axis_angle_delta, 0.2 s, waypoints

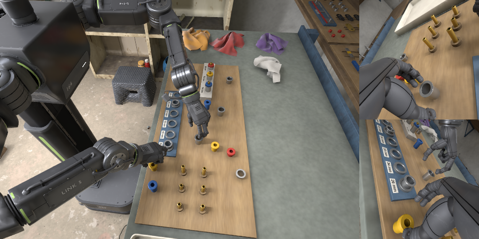R 417 -213 931, 5 4 -100, 73 68 6, 46, tips 12 10 104, 20 68 105, 6 69 105, -8 34 55, -18 33 50. L 549 -76 930, 2 -2 -100, -65 76 -2, 47, tips 12 -10 105, 20 -69 105, 5 -69 105, -9 -34 55, -18 -33 49. Base. Camera 554 -509 1539, -9 61 -79, 99 12 -2

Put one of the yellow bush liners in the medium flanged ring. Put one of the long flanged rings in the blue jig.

right position: -0.3 -0.7 -0.5; rotation: 0.07 0.17 0.98 1.9; gripper: 4.6; thumb: 0.0 0.0 0.0; index: 0.0 0.0 0.0; middle: 0.0 0.0 0.0; ring: 0.0 0.0 -0.1; little: 0.0 0.0 0.0
left position: 1.2 -1.6 -0.5; rotation: -0.32 -0.26 -0.91 2.2; gripper: 4.7; thumb: 0.0 0.0 0.0; ring: 0.0 0.1 0.1; little: 0.1 0.0 0.1
base: 0.0 0.0 0.0
